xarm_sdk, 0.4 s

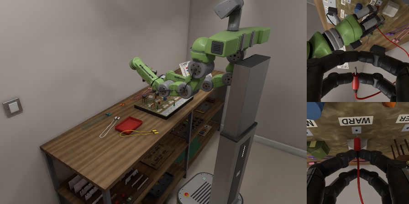R 685 -27 106, 61 11 -78, -16 99 1, 1, tips 18 -9 146, 18 9 146, -18 7 146, -18 -5 146. L 635 53 291, 13 -76 -64, 89 37 -26, 0, tips 18 6 132, 18 -5 132, -18 -14 129, -18 8 129. Base. Camera -562 1167 921, 65 -61 -47, -69 -73 0
right.set_servo_cartesian([685.0, -26.8, 105.7, 179.1, 38.4, -171.5])
right.set_gripper_position(9)
right.move_thumb(18.4, -8.8, 146.0)
right.move_index(18.4, 8.5, 145.9)
right.move_middle(-18.4, 7.0, 146.4)
right.move_ring(-18.4, -5.1, 146.1)
left.set_servo_cartesian([634.9, 52.6, 291.2, -157.8, 46.1, 129.2])
left.set_gripper_position(0)
left.move_thumb(18.4, 5.8, 131.8)
left.move_index(18.4, -4.7, 132.1)
left.move_middle(-18.4, -14.1, 129.0)
left.move_ring(-18.4, 8.1, 129.4)
base.move(0.0, 0.0, 0.0)

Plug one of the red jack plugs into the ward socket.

right.set_servo_cartesian([685.1, -27.4, 95.0, 179.7, 39.4, -170.6])
right.set_gripper_position(0)
right.move_thumb(18.4, -5.5, 144.2)
right.move_index(18.4, 4.4, 144.0)
right.move_middle(-18.4, 0.8, 143.6)
right.move_ring(-18.4, 0.9, 143.3)
left.set_servo_cartesian([634.8, 52.6, 291.3, -157.8, 46.1, 129.2])
left.move_thumb(18.4, -4.6, 125.1)
left.move_index(18.4, 10.8, 121.5)
left.move_middle(-18.4, -4.5, 124.2)
left.move_ring(-18.4, -1.6, 123.8)
